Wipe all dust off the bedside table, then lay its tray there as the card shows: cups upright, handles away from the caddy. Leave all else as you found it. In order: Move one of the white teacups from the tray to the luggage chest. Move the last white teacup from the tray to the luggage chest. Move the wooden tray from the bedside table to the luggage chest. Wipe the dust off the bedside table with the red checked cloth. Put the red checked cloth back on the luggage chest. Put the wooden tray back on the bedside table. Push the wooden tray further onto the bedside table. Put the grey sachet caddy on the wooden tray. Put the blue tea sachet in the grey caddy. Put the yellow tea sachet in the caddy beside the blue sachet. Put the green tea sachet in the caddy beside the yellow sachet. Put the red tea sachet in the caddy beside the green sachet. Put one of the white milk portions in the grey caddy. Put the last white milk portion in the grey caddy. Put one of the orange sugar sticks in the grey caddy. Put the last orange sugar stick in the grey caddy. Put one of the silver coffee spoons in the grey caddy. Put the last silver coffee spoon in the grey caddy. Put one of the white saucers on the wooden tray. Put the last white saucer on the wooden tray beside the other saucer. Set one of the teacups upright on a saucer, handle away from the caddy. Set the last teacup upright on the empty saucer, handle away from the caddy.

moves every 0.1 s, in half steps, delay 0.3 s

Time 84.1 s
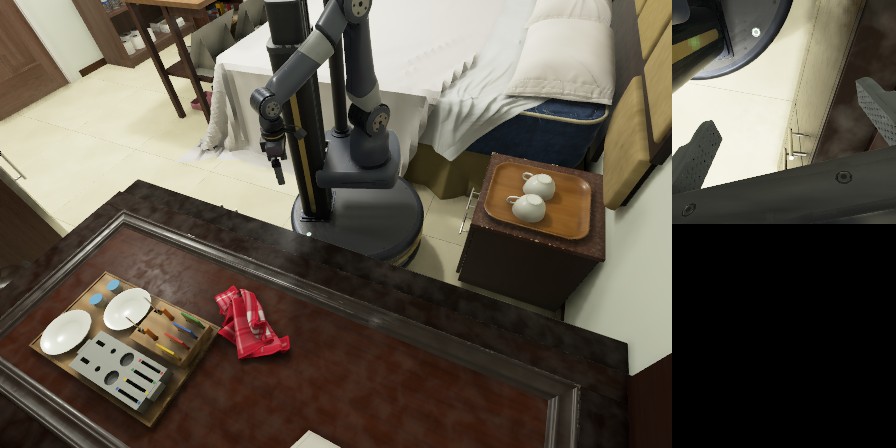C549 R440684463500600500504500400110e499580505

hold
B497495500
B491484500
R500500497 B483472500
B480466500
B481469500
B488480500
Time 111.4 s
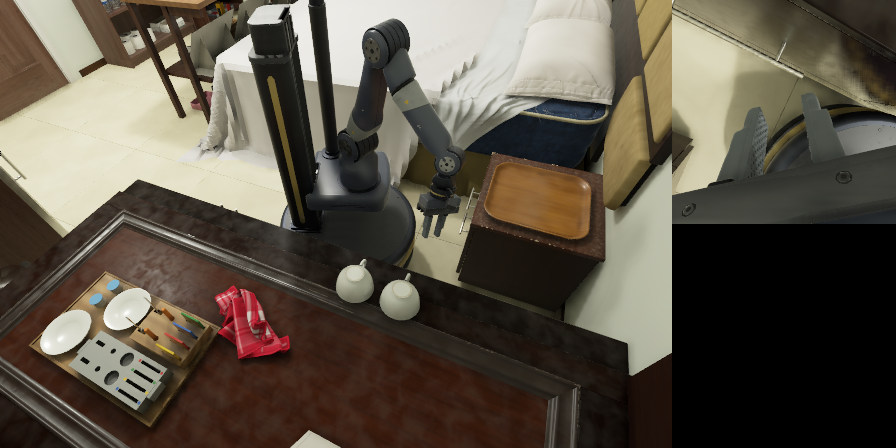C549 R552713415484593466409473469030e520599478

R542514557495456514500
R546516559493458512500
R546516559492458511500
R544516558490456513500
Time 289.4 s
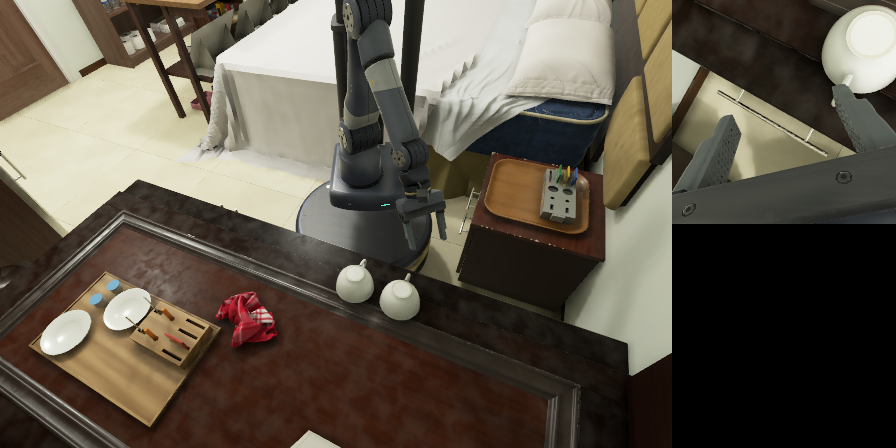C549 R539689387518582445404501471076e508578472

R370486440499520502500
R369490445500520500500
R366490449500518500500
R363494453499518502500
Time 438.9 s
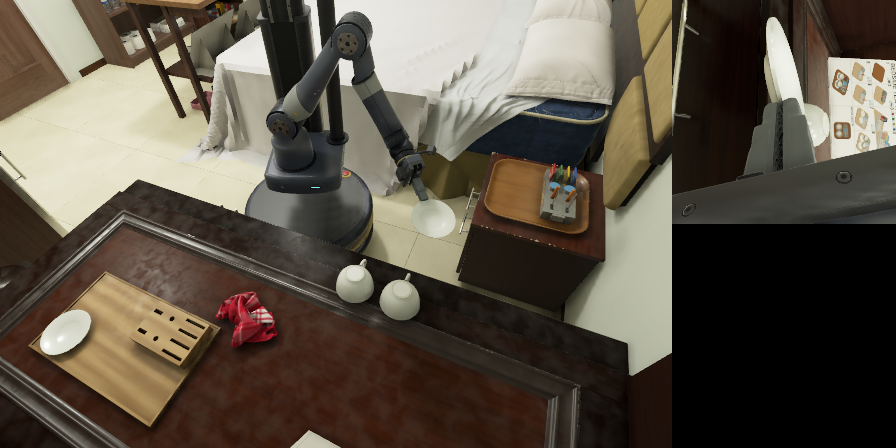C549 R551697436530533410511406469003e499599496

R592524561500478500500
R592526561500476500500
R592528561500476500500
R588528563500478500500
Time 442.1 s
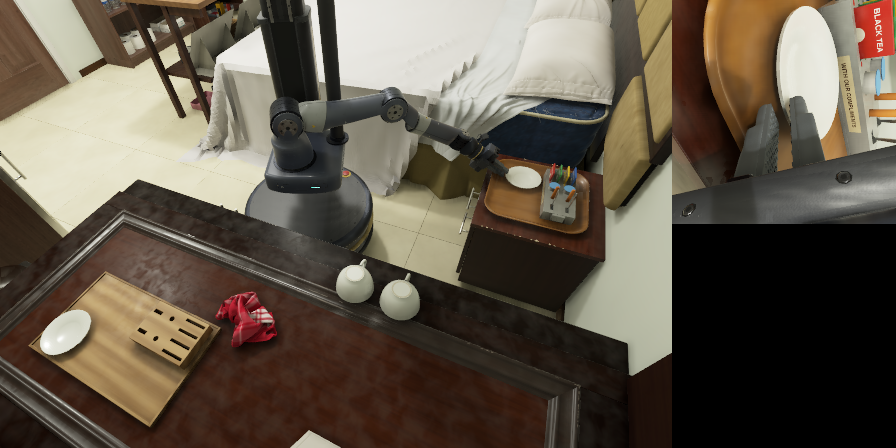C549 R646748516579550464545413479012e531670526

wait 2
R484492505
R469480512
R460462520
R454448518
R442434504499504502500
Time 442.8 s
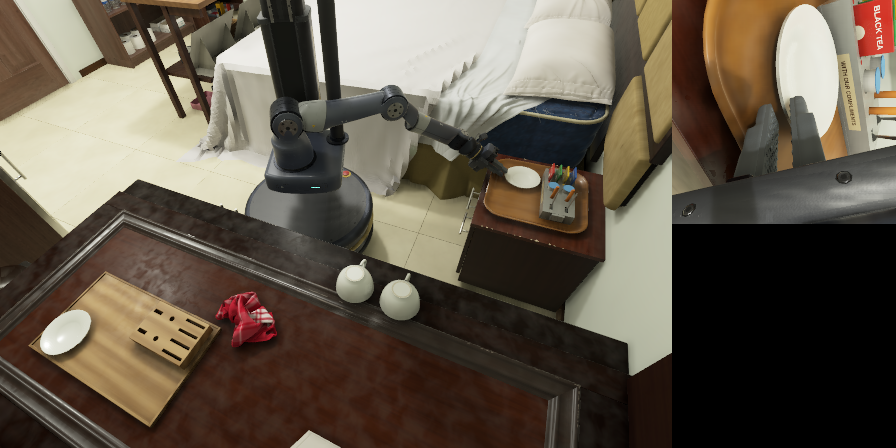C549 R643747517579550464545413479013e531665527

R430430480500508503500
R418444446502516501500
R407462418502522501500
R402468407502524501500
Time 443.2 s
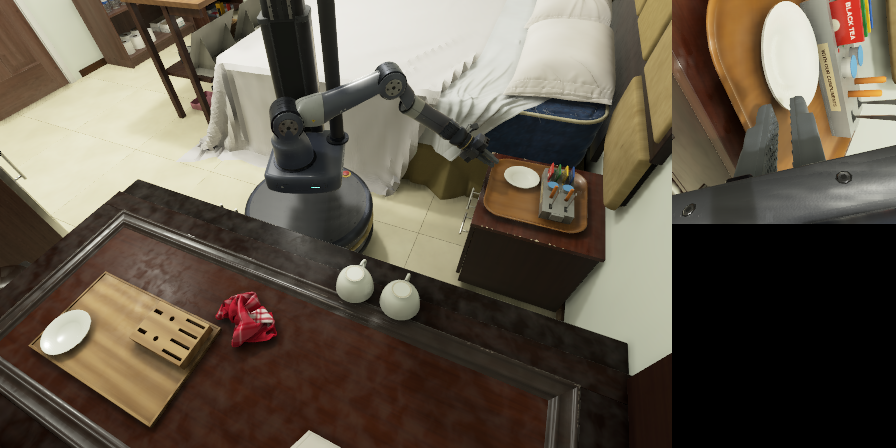C549 R633736518578550463545413479013e529649529

R402466404500524503500
R402468404500524503500
R399470402502526501500
R398470406502526501500
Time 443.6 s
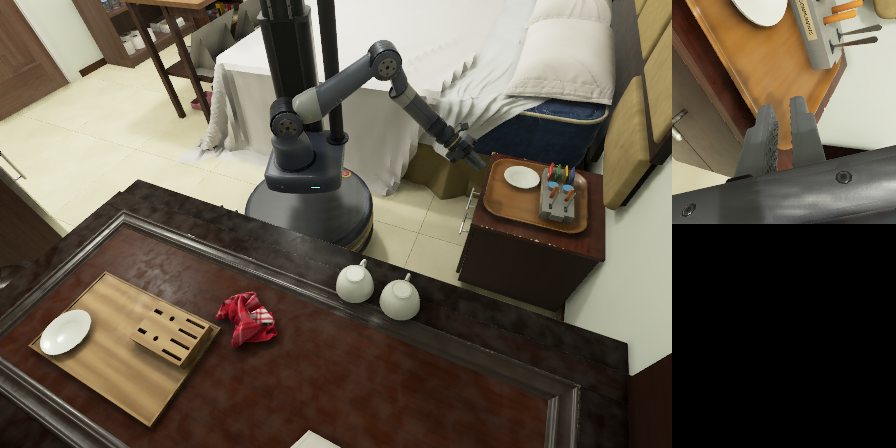C549 R611726499570552451542414470013e522626522

R396470409500524503500
R397470410499524502500
R397470410500526500500
R396472412502526501500
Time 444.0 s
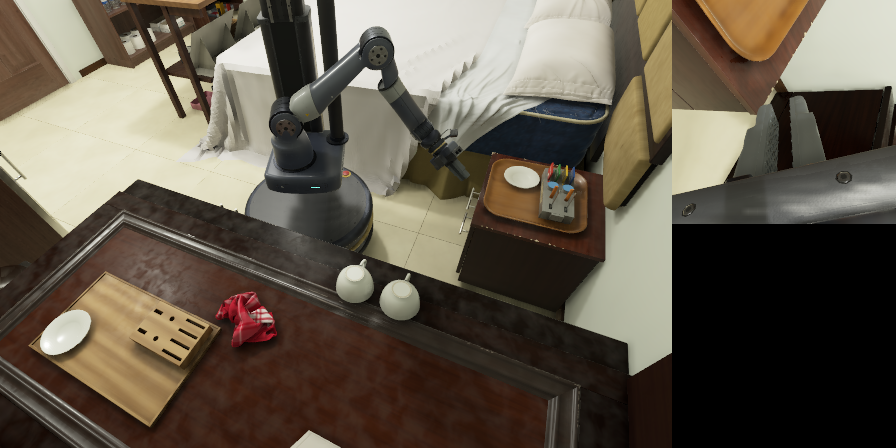C549 R592721481562553441538415463013e517617516

R394474415502526501500
R388474416502526501500
R385474417500526503500
R384472418500526503500
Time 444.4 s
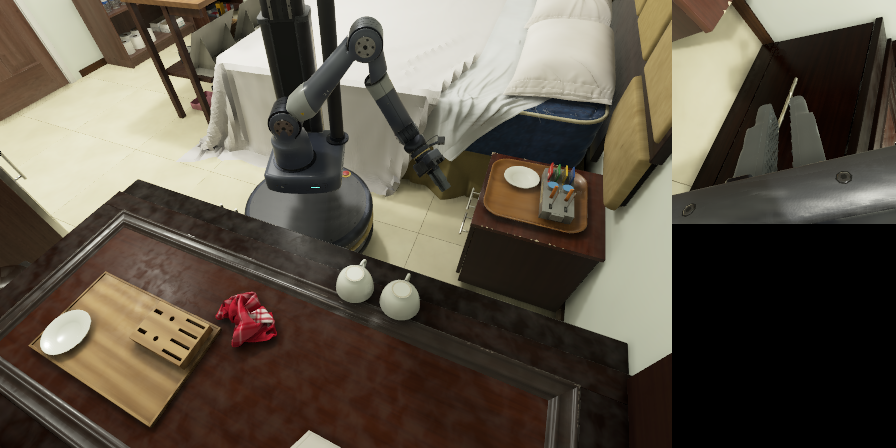C549 R570715462550554432531416456013e509607507

R386470422502524501500
R384470425502524501500
R384474428502526501505
R382476431500526500500
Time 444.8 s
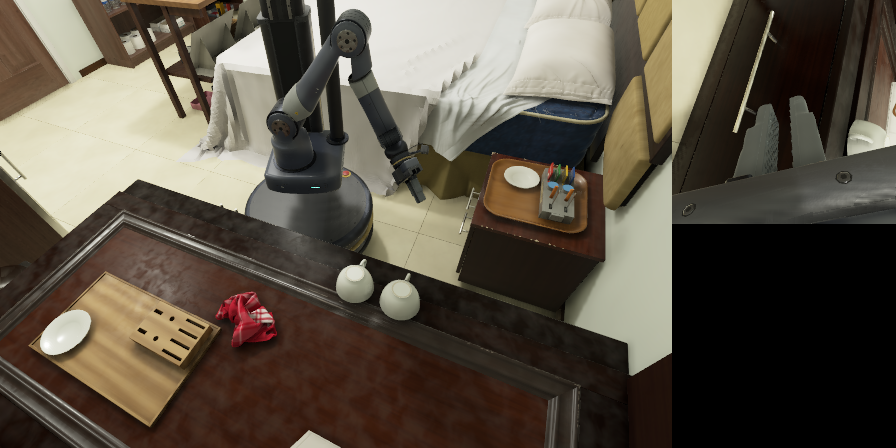C549 R546709445536555425524417450013e498599498

R379478432500526500500
R377478431502526501500
R380478430502526501500
R377476431502526501500
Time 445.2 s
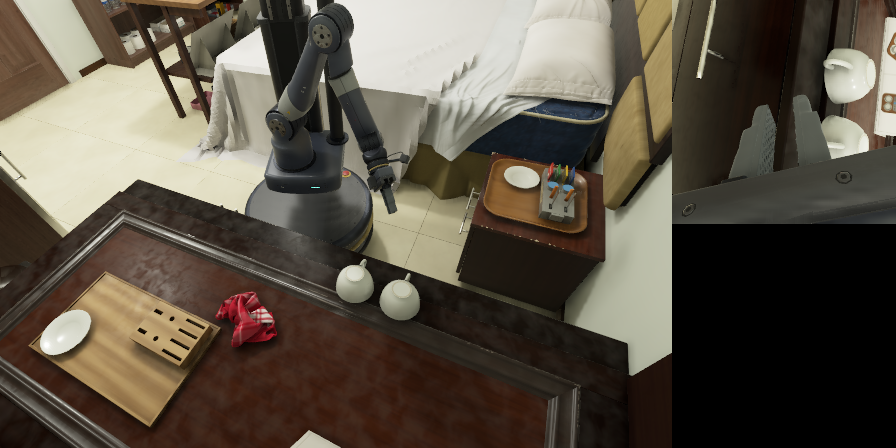C549 R521704429522556420515417446018e486592490

R376478435502526501500
R376480439502526501500
R374482441500526500500
R373482443500526500500
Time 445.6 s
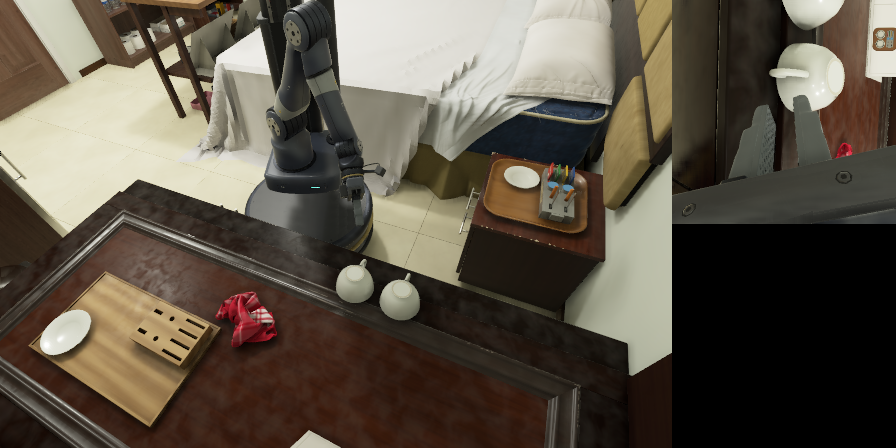C549 R492699413505558419504418442018e468586483

R374484445502524501500
R371486449502524501500
R370488450500526500500
R372490451500526500500
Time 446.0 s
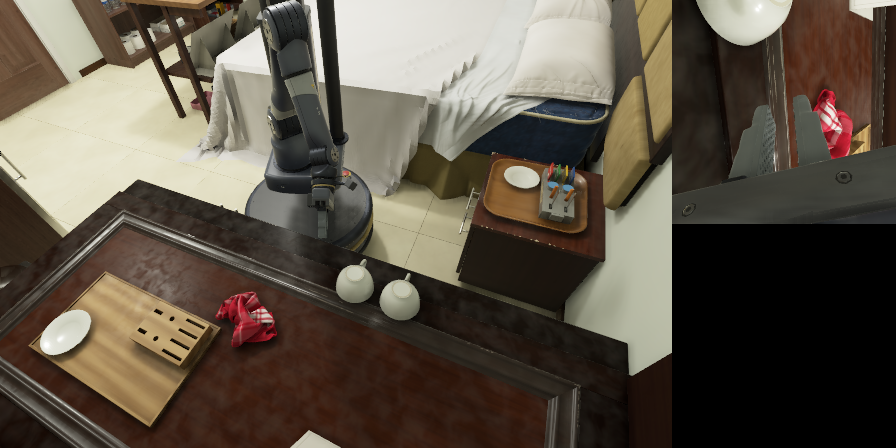C549 R469696402492558419494419442018e459584480

R372492451503526500500
R372494454503526500500
R372496454500526500500
R369496455500526500500
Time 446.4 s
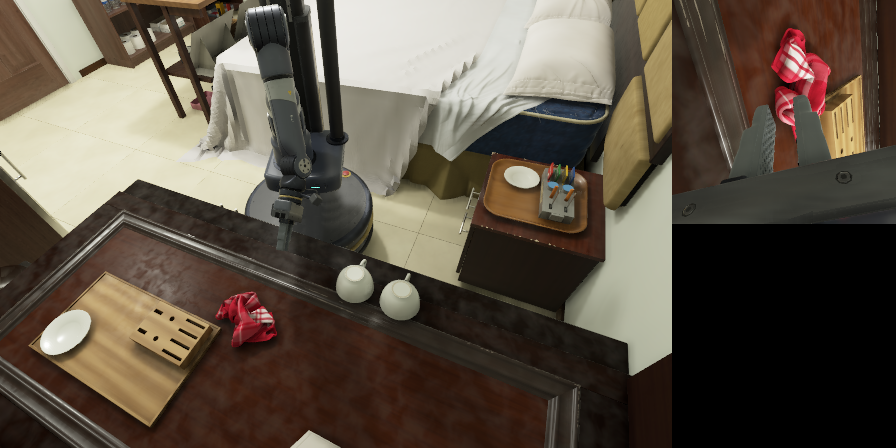C549 R441694391478560423483420443018e448584477

R366496455502526501500
R367500461503524500500
R368504463501524498500
R365504464500526500500
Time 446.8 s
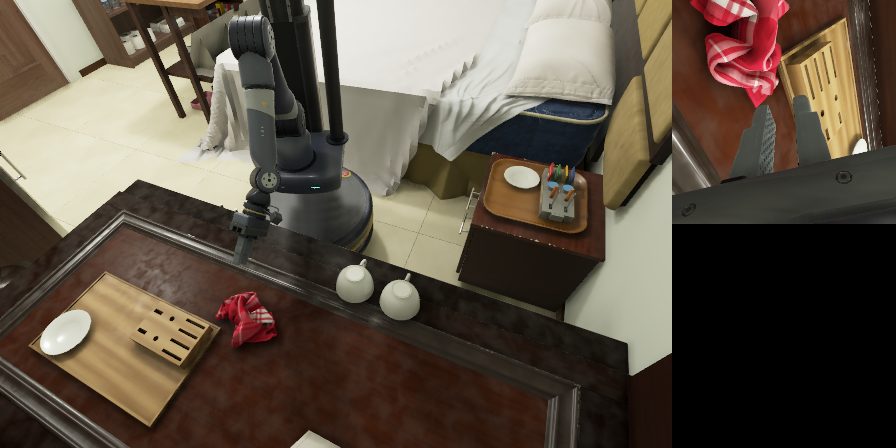C549 R413693381464561429472421446018e439587471

R366504465500526500500
R367506468500524500500
R368506469501524498500
R370508470503524500500
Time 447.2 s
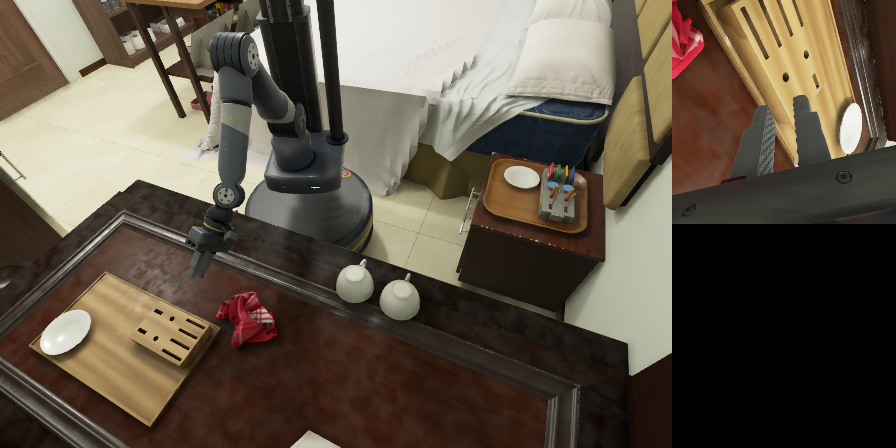C549 R385694373452562438462421451018e428592463

R369508472502524501500
R369510475500524500500
R368512473500524500500
R372516477500522500500
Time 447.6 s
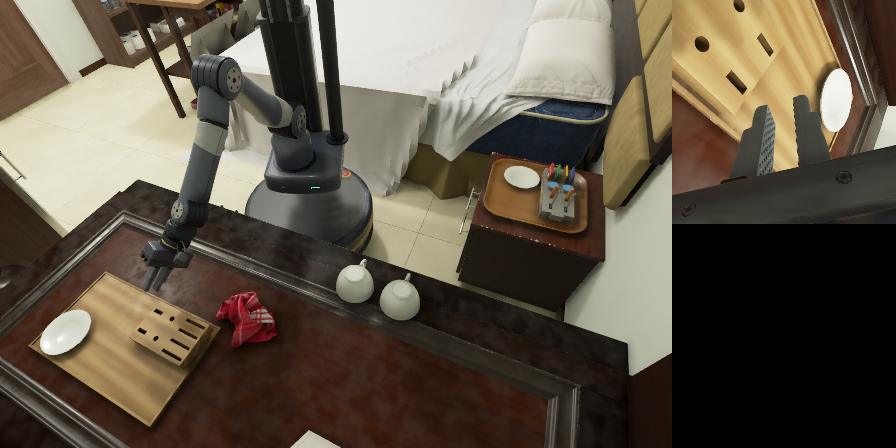C549 R356696366443563448454423457018e417601455

R376522482501522498500
R398532489500518500500
R423540492500514500500
R458542493
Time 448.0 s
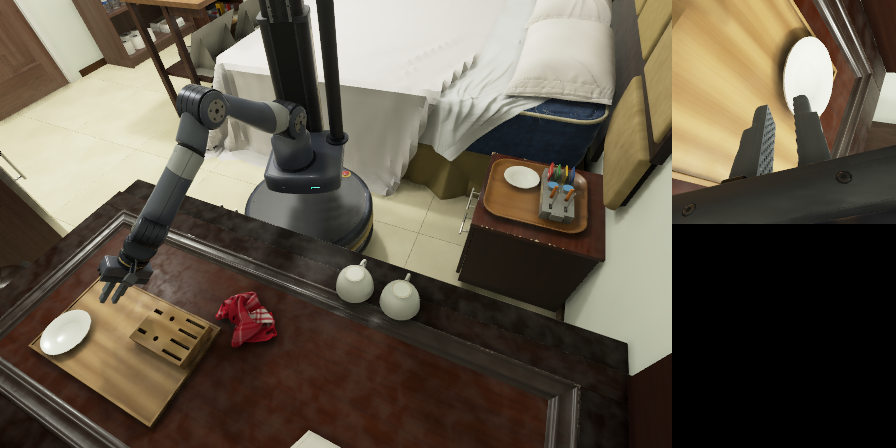C549 R328699361435564459446423465018e404615448

R485534496
R501518498
R503506500
hold
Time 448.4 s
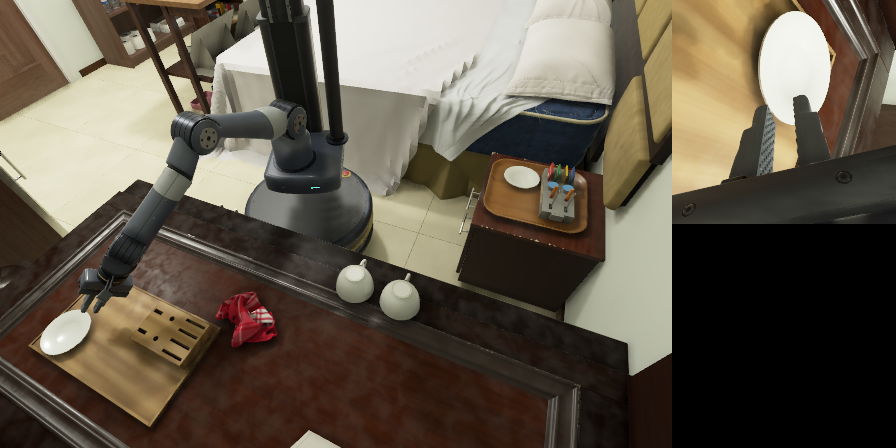C549 R314708359432565465443424470018e395630443

hold
R493508500
R486520499498502499500
R478528499
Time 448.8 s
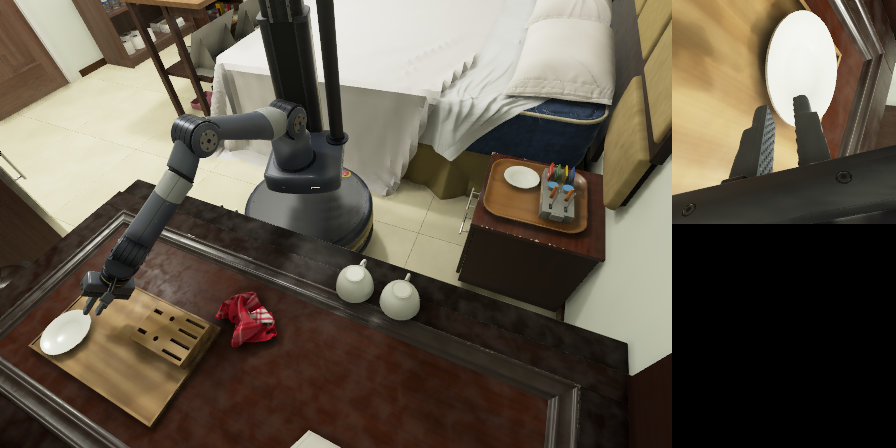C549 R314710359432564465443424470018e395632442

R477528498
R475518494499500502500
R476508489
R480506490
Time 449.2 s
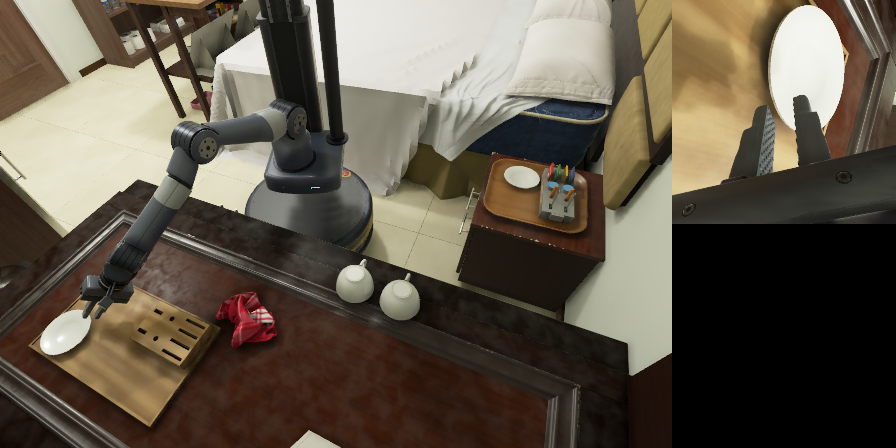C549 R310715358432565465442424471018e392639441

R485506494
R490502497
R496498499500500500482
R498494499
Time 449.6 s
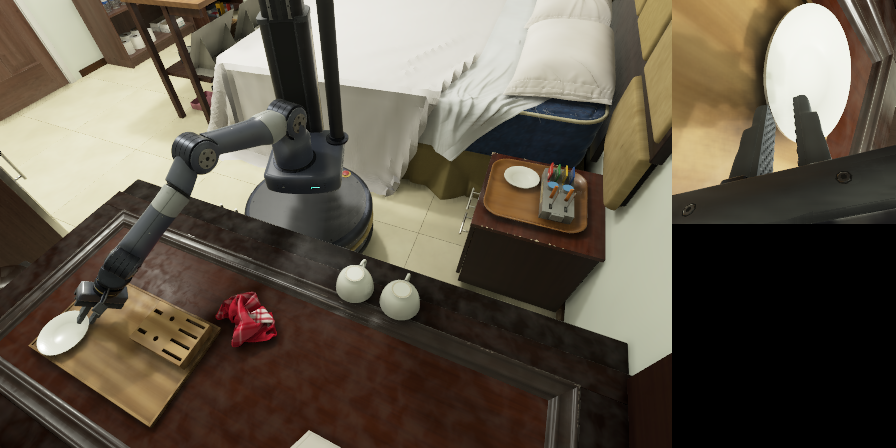C549 R306717356432564465443423471018e390644440

hold
R500496500
hold
R502494501496500505500
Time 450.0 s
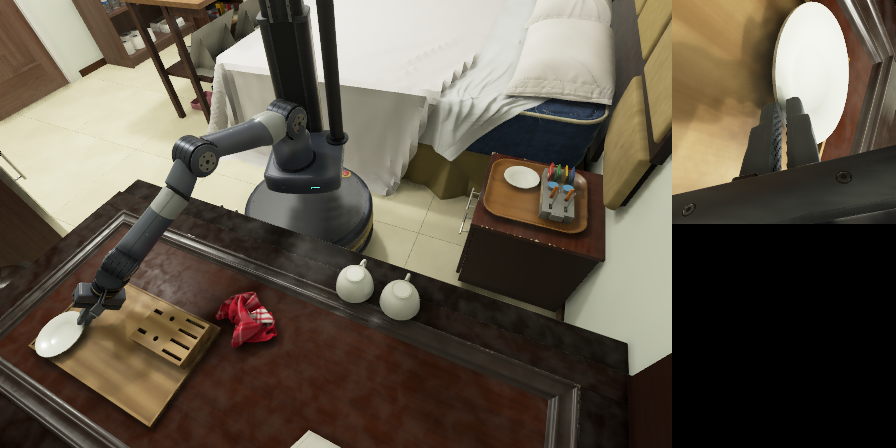C549 R305717356432564465443423471004e390646440

R503490502496500509500
R508484506492500514500
R511480506490500520500
R512468507488500523500
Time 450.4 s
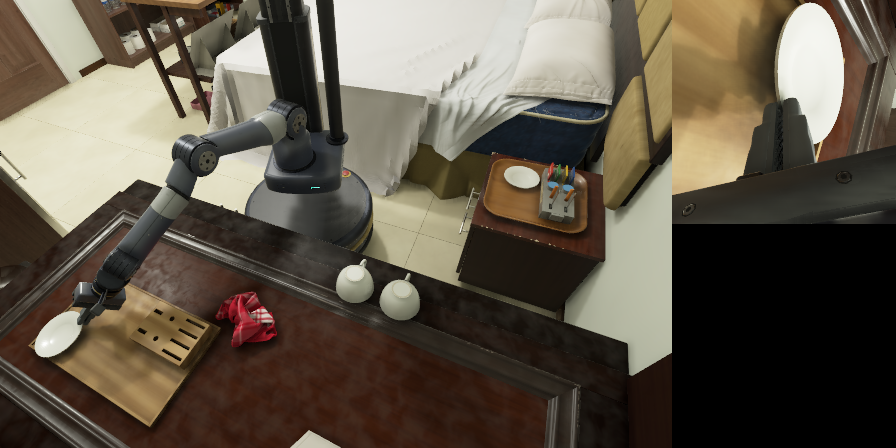C549 R305716356430561464446421472003e390645440

R514458508488500523500
R514440505488500523500
R512436504489500522500
R509444504492500517500
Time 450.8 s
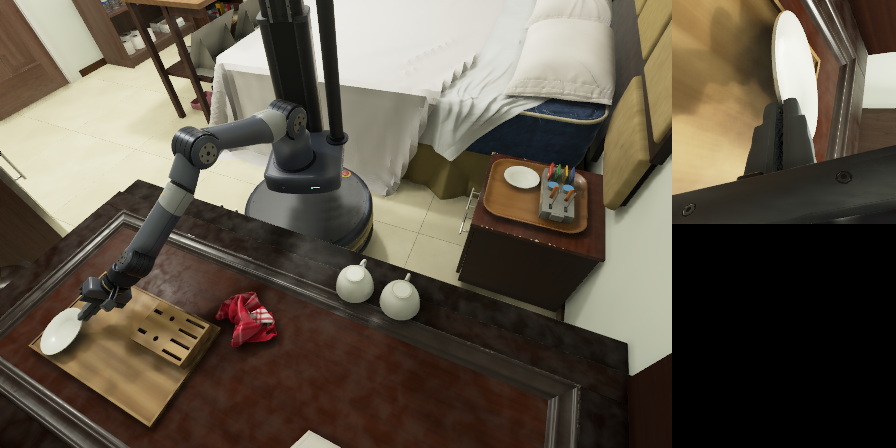C549 R307712357422548460457412478003e392640441

R506460505494500511500
R503476502495500506500
hold
hold
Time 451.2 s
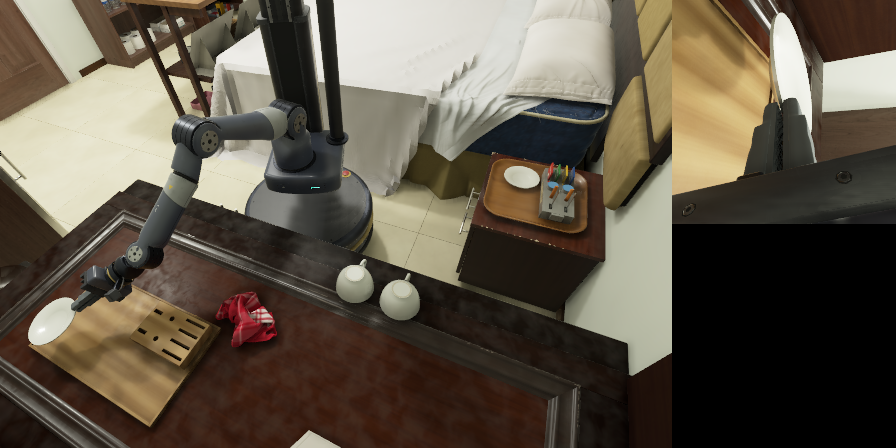C549 R309700358417535457469406484003e395632442

R518496503502498501500
R540494503502494501500
R566488502499488502500
R584488501499484502500
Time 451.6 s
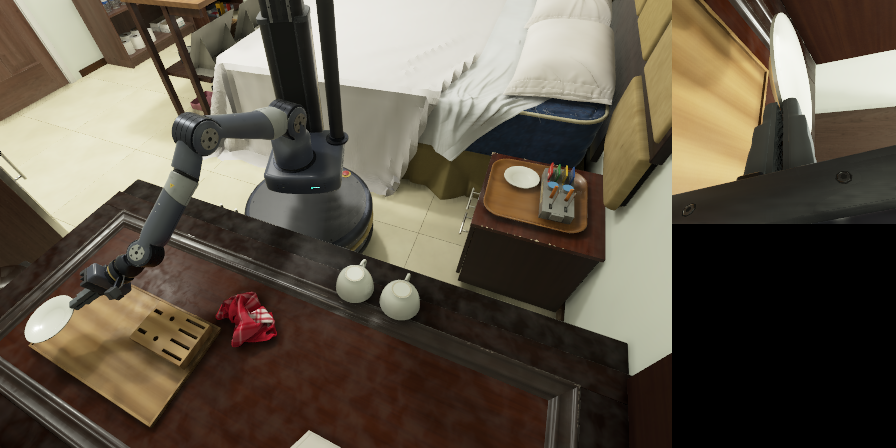C549 R310698358416533456471405485003e396631442

R602486501500482500500
R609486501500480500500
R614484505500480500500
R618484506500480500500
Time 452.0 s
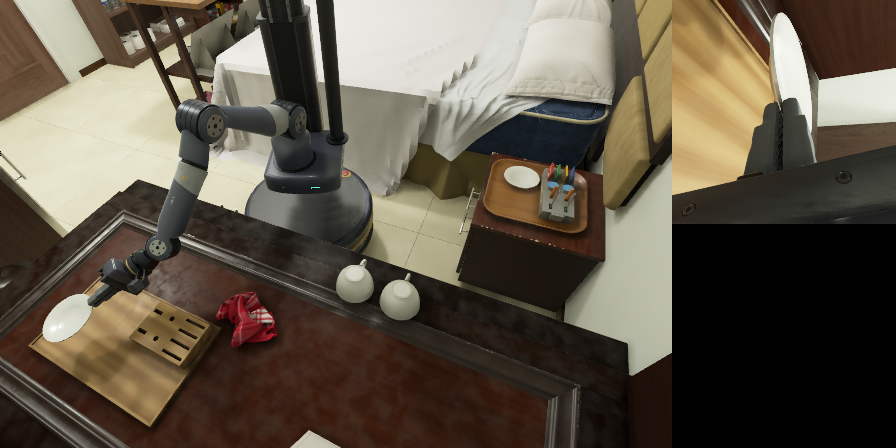C549 R325697359421532448473405482003e401623444

R618480509500480500500
R614480511500478500500
R619480511500478500500
R619482511499480502500
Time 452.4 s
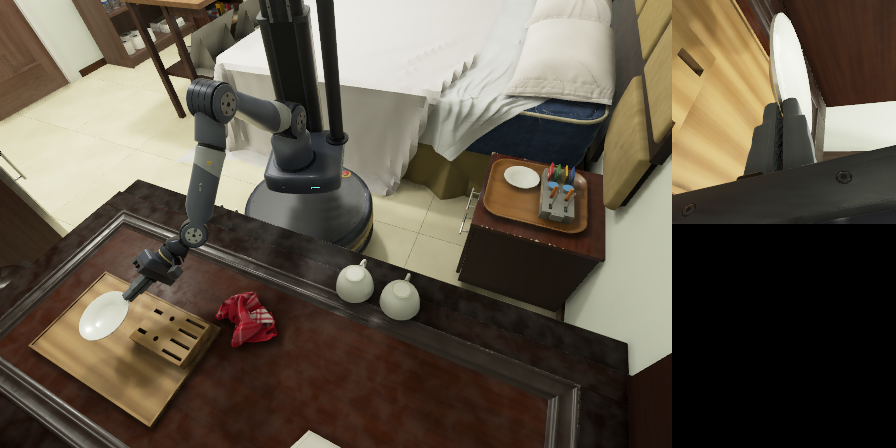C549 R350694360430533437476405478003e412611447

R615484513499480502500
R611484515500478500500
R608486516500478500500
R607488518500478500500
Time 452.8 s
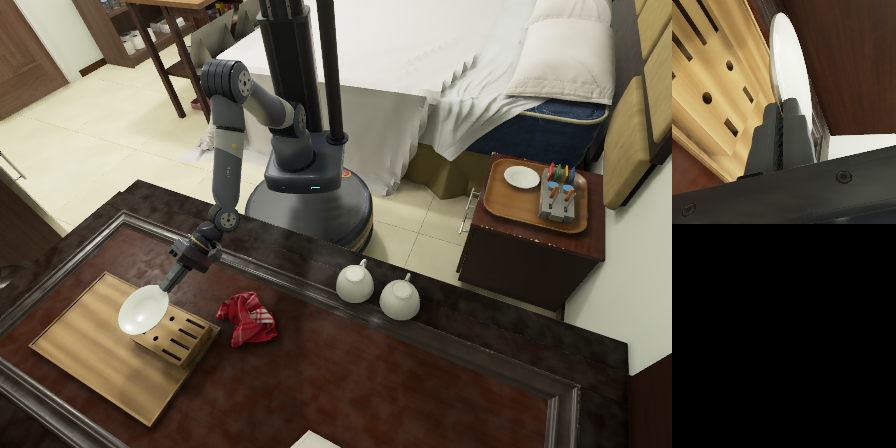C549 R376690363440532427480405475003e423602452

R608492519500478500500
R613492519498478499500
R613490522497478500500
R614488525499478502500
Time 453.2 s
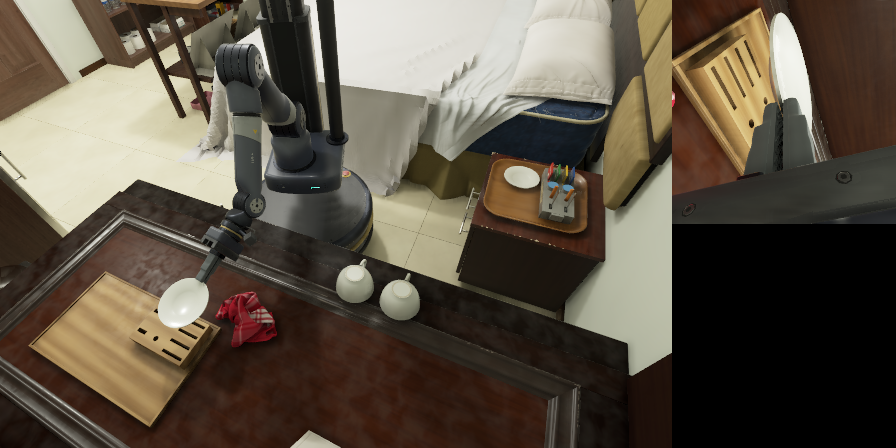C549 R399688367453533418484406471003e432596457

R614486525500478500500
R617486527500478500500
R617490530500478500500
R616494532500478500500
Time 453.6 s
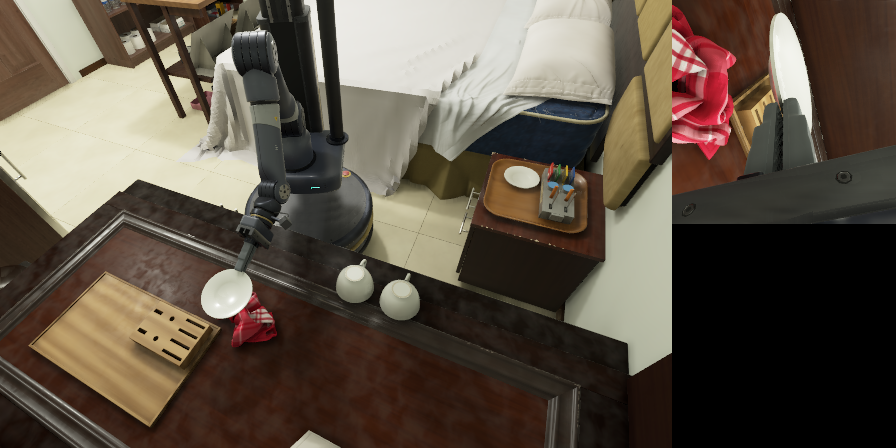C549 R424686372467533411489405469003e441592462

R616492535500478500500
R614492535500478500500
R614494535497478500500
R609498534497478500500
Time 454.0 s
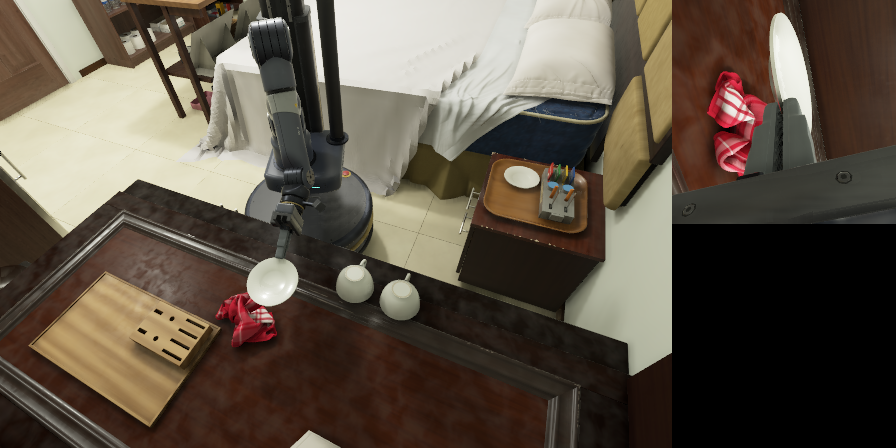C549 R449684379482533407494406468003e450589468

R609500534500478500500
R609500534500478500500
R608500539500478500500
R610502543500478500500
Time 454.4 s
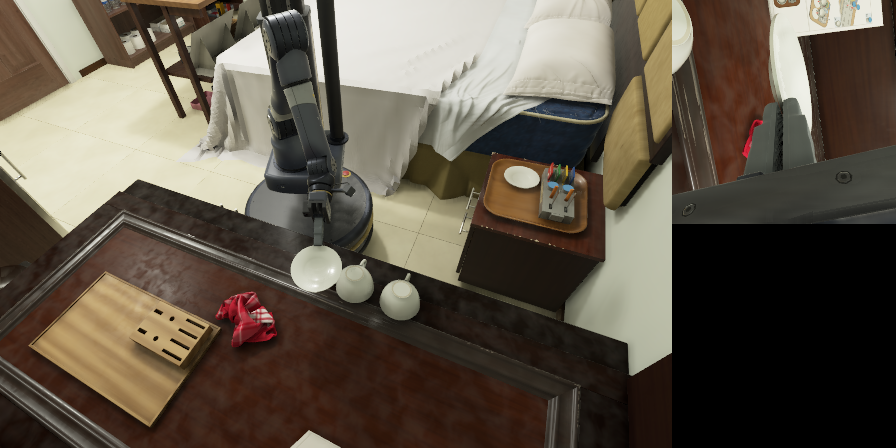C549 R474683387497533405499405467003e459587473

R611504545498476499500
R606508545498476499500
R605510546500478500500
R607510548500478500500
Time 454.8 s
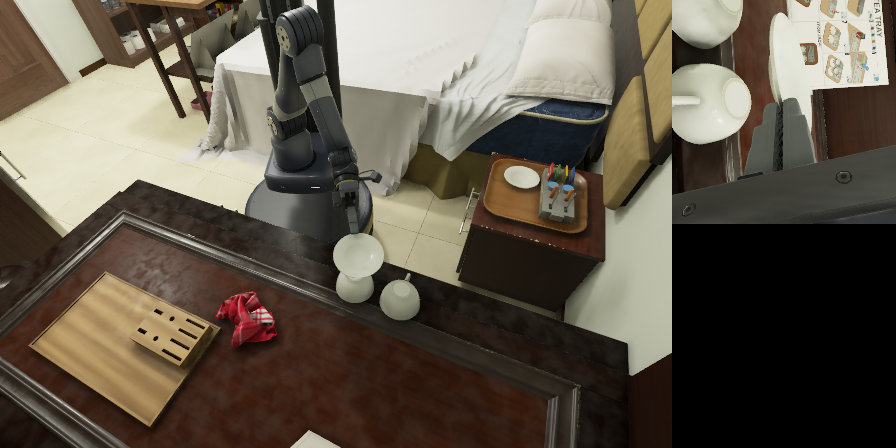C549 R498684396512533406505406467003e467588478

R607510550500478500500
R603512550500478500500
R602514551500478500500
R600516553498478499500
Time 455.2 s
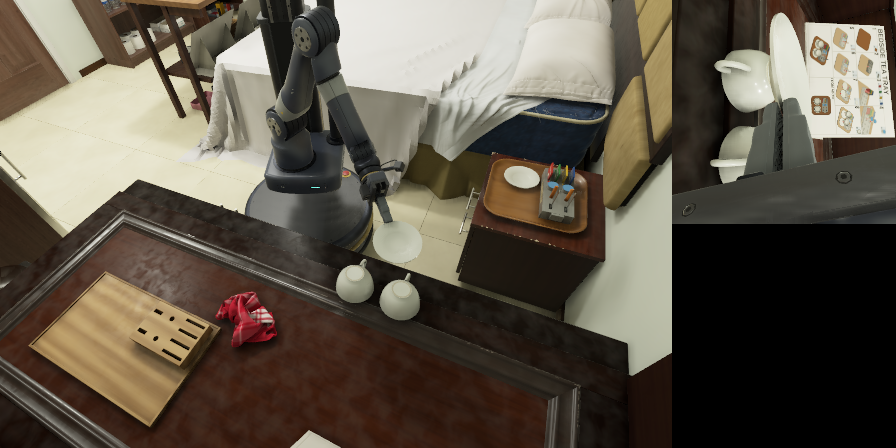C549 R521687407527533410510406469003e477590482

R599520554500478497500
R598522556501478498500
R597526558500478500500
R596528559500478500500
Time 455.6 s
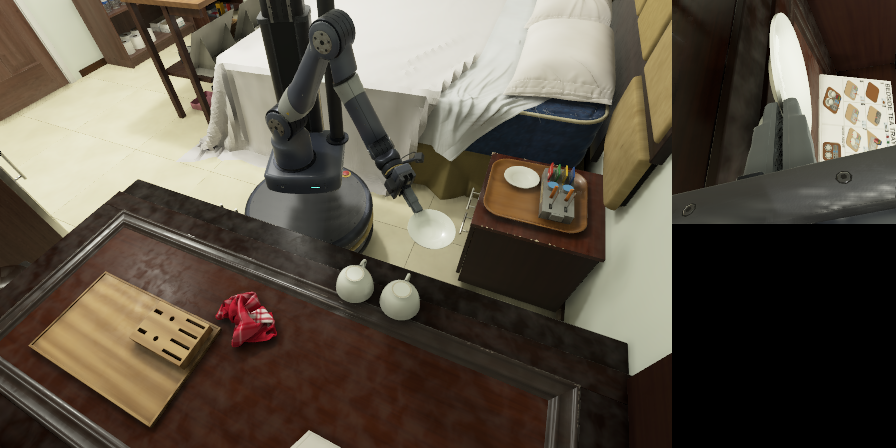C549 R543690418541533415515406471003e486594485

R596532562498478499500
R593532562498480499500
R592534564500480500500
R590536563500480500500
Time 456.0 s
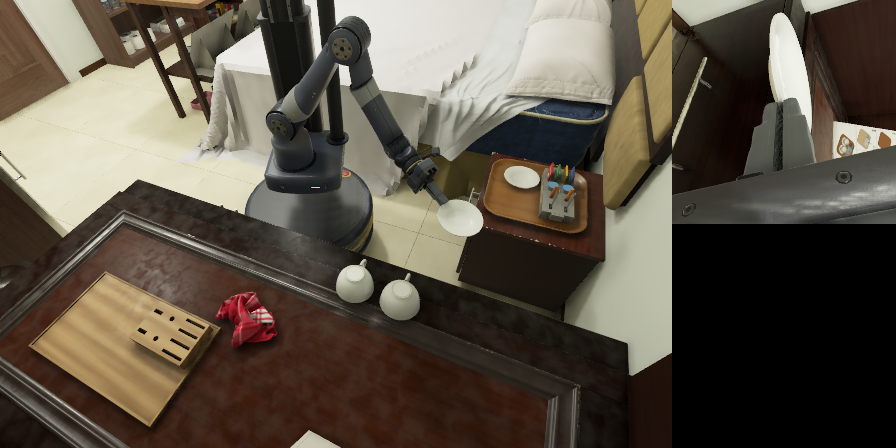C549 R564696431554533423519406473003e497600489

R589538564500478500500
R588540566500478500500
R584540565500480497500
R582542564500480497500
